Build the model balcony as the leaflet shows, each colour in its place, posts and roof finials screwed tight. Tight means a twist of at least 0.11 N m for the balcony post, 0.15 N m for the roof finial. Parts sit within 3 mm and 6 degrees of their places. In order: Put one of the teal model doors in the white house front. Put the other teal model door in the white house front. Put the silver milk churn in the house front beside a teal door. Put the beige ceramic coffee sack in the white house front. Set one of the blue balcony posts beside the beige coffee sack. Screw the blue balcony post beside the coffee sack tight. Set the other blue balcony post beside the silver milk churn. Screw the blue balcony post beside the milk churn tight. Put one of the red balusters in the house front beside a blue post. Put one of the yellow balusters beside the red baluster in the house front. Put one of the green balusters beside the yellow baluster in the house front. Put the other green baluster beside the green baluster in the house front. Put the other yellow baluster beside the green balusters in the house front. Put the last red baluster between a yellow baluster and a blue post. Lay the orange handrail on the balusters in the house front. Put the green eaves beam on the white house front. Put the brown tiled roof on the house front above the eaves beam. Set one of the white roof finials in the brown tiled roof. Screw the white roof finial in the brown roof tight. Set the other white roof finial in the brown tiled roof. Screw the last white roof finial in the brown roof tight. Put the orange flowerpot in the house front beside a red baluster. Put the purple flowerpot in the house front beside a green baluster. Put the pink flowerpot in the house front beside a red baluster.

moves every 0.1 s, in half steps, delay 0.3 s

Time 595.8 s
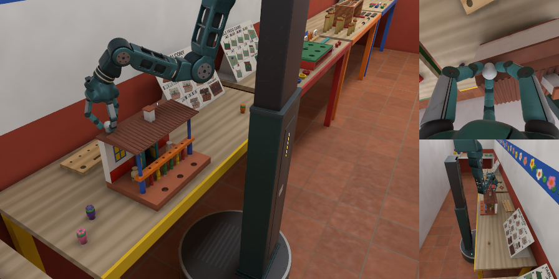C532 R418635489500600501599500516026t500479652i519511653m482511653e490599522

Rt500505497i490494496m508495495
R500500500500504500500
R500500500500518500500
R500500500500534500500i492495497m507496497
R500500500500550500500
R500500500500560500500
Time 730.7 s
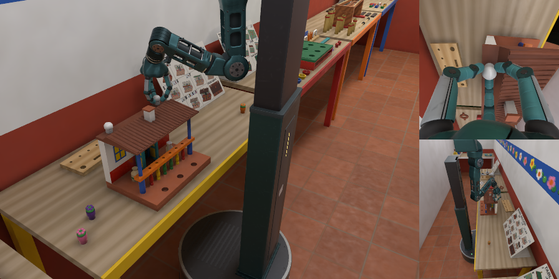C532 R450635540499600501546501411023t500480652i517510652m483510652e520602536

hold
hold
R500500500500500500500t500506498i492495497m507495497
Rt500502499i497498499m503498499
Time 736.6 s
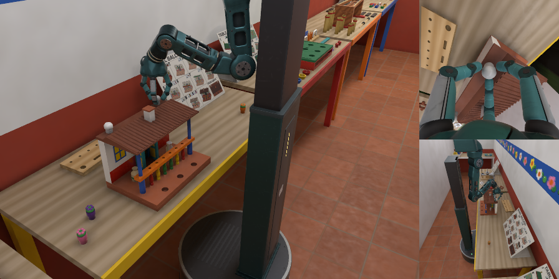C532 R450635540501600501586500449032t500476652i521512653m479512652e526601535

R500500500500498500500
Rt500502500i497498499m502499500
Rt500504500i495497499m504498500
Rt500504500i495497500m504498500
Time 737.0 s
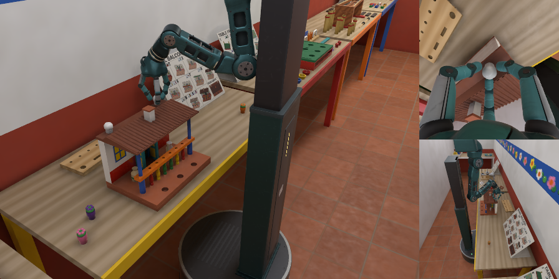C532 R450635540499600500597501474032t500476652i521512653m479512652e529601534

Rt500504500i500500501m504497500
Rt500499500i499499500m501500500
Rt500503499i494497497m505497498
Rt500506497i490494495m508495496
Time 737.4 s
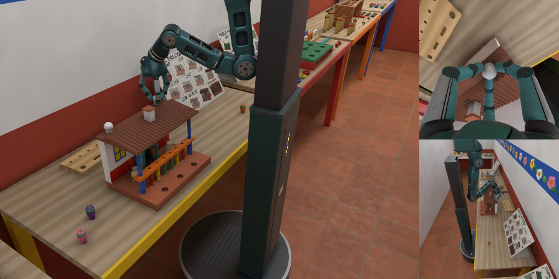C532 R450635540500600500597501475026t500479652i519511653m481511653e529601533

Ri491495496
R500500500500504500500
R500500500500518500500
R500500500500534500500
R500500500500552500500
R500500500500564500500
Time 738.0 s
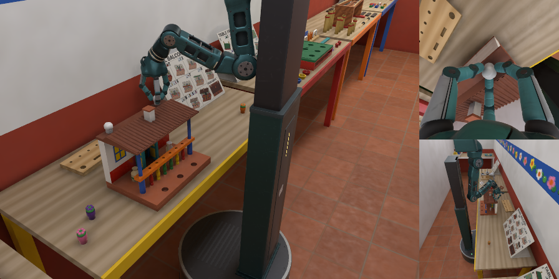C532 R450635540500600500596500472023t500480652i518510652m483510652e529601534

R500500498500568500500
R500500498500568500500t500506498i491495496m509495496
R500500500500568500500t500507497i490494495m510494495
R500500498500568498500i489494495
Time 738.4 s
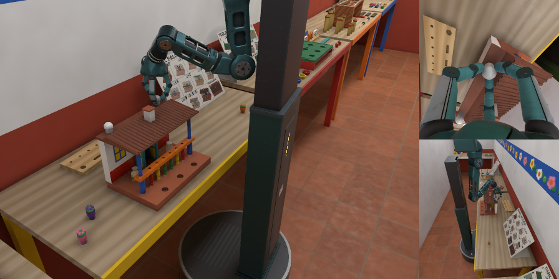C532 R450635540500600500577501436023t500480652i517510652m483510652e526601535

R500500498500558498500t500507497
R500500498500544498500i490495495
R500500498500524500500i489494495
R500500498500508500500t500506498i491495496m509495496
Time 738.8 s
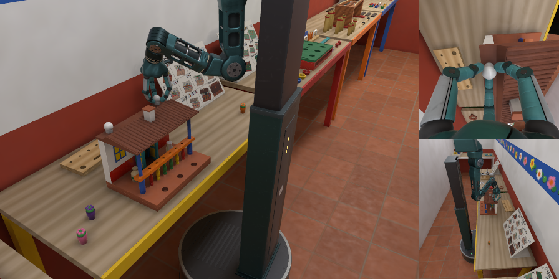C532 R450635540500600500541500409023t500480652i517510652m483510652e518602535

Rt500507497i490494495m510494495
Rt500506498i491495496m509495496
Rt500505498i493496497m507496497
Rt500502499i498499499m502499499
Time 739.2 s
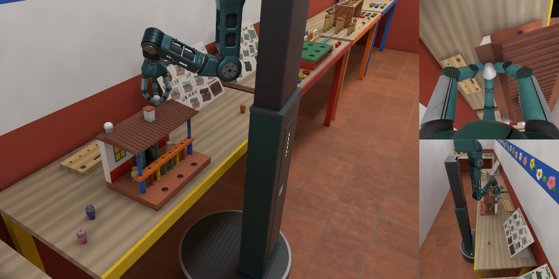C532 R450635540500600500520501402023t500480652i517510652m483510652e514603534

Rt500499500i501500500m499500500
Rt500499500i501501500m499501500
Rt500498500i501501500m498501500
Rt500498500i502501500m498501500
Rt500498500
hold
R500500502500496500500i501501500m499501500
R500500502500476500500
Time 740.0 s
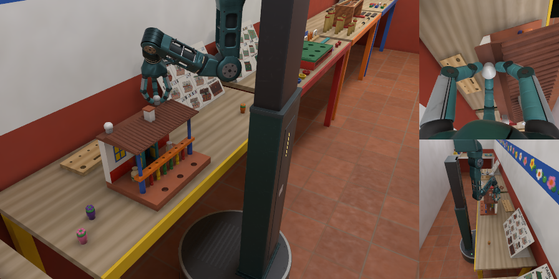C532 R450635540500600500521500402028t500477652i519511653m481511652e514603534

R502500500500454500500m499501500
R502500500500432500500
R500500500500418500500
R500498500500410500500
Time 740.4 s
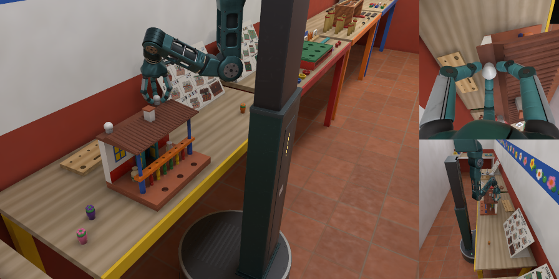C532 R450635540500600500533500406031t500476652i521512653m479512652e515603535

R500498500498412502500
R498500502498424502500
R498500502500442502500
R500500500500468502500
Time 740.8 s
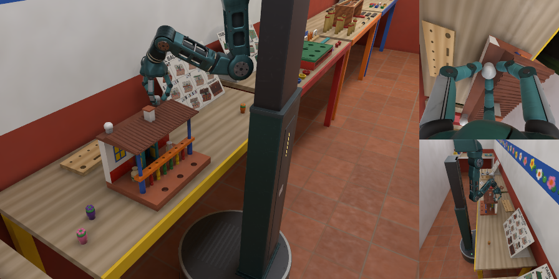C532 R450635540501600501577500436032t500476652i521512653m479512653e524602536

R500500500
hold
Rt500502500i497498500m503499500
Rt500505500i495497500m504497500
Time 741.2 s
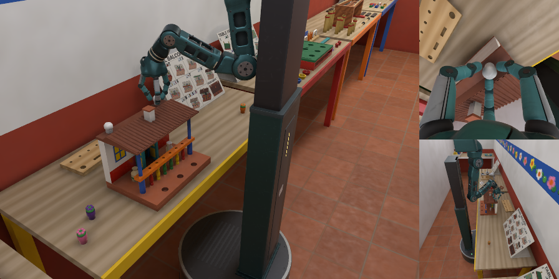C532 R450635540499600500597501475032t500476652i521512653m479512653e529601534

hold
Rt500505500i499500499m505497500
Rt500501500i497499499m502499499
Rt500503498i493496497m506497497
Rt500506497i489494495m508495495
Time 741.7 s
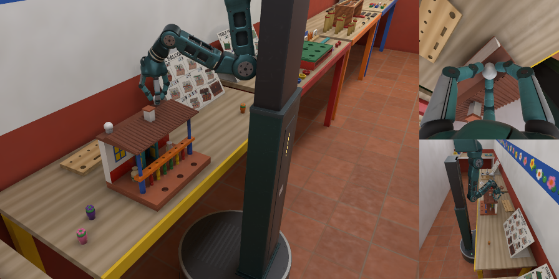C532 R450635540499600500597501474026t500479652i519511653m482511653e529601533

hold
R500500500500502500500t500505498i491495496
R500498500500516500500
R500498500500534500500
R500500500500552500500
R502500500500564500500
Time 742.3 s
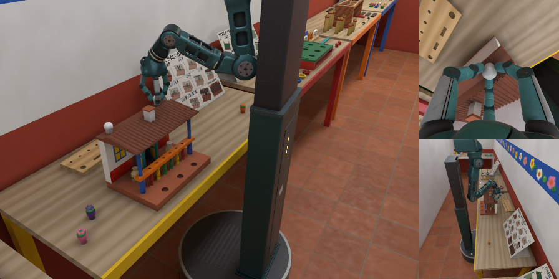C532 R450635540499600500596501474023t500480652i518510652m483510652e529601533

R502498500500568500500
R500498500500570498500t500506498i490494496m509495497
R500500500500570498500t500507497i489494495m510495496
R502500500500566500500t500508497i488493495m511494495
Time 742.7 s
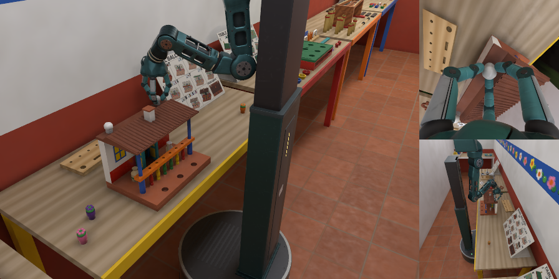C532 R450635540499600500581501441023t500480652i518510652m483510652e526601535

R500500498500556500500i488493494
R500500498500544498500t500505498i493496497m507496497
R500500500500526498500t500502499i498499499m502499499
Rt500499500i501500500m499500500
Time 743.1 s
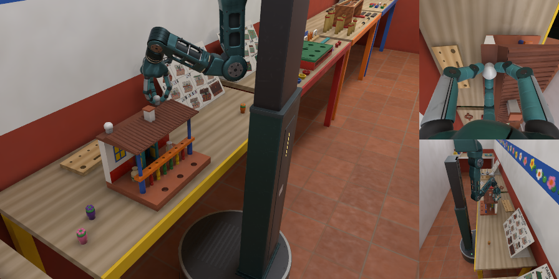C532 R450635540499600500541500409023t500480652i517510653m483510652e518602535

Rt500499500i501501500m499501500
Rt500498500i501501500m498501500
Rt500498500i502501500m498501500
Rt500497500i502501500m498501500
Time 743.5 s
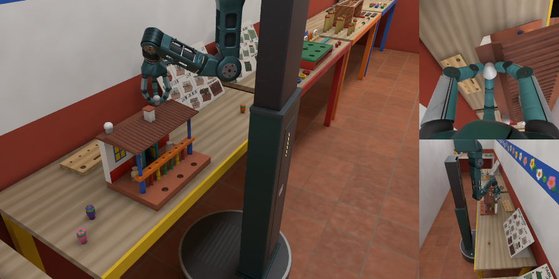C532 R450635540500600500521500402025t500480652i519511653m482510653e514603534

Rt500498500i502501500m498501500
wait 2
R500500500500496500500
R500500500500476500500
R500500500500454500500
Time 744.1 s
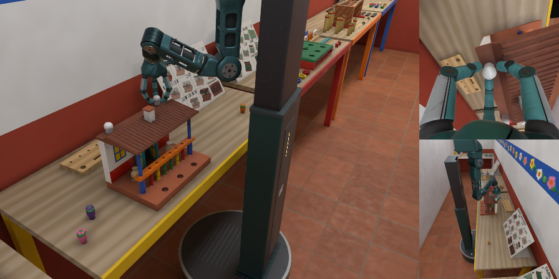C532 R450635540500600500521500402032t500476652i521512653m479512653e514603534

R500500500500432500500
R502500500500418500500
R502498500500410502500t500499500
R500498500498412502500
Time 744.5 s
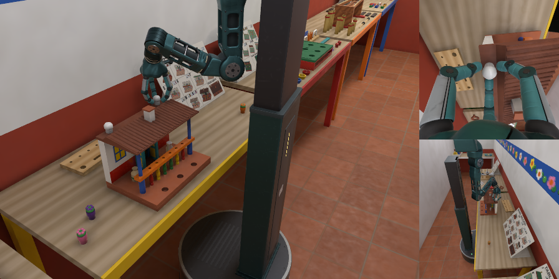C532 R450635540501600500544500410032t500476652i521512653m479512653e517603535

R500500500498426502500
R498500500500442502500
R498500500500468502500
hold
